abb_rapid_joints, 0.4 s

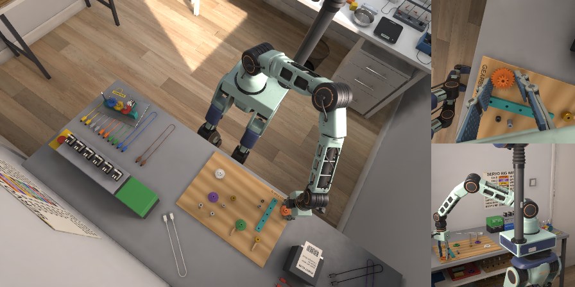R joints -68 59 -24 83 29 45 91, 377 457 33, 0 0 -100, 84 54 0, 50. Torso joints 405. Base. Camera 781 187 1173, -39 -14 -91, -56 82 11
MoveAbsJ [-68.1,58.6,-23.7,82.9,29.2,44.6,90.6], vmax, fine, tool0;
g_MoveTo 50.3;
Set_torso [405.0];
Set_base [0.0,0.0,0.0];

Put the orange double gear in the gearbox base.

MoveAbsJ [-68.8,55.8,-24.6,83.9,28.4,46.4,91.0], vmax, fine, tool0;
g_MoveTo 43.4;
Set_base [-0.1,0.0,0.0];
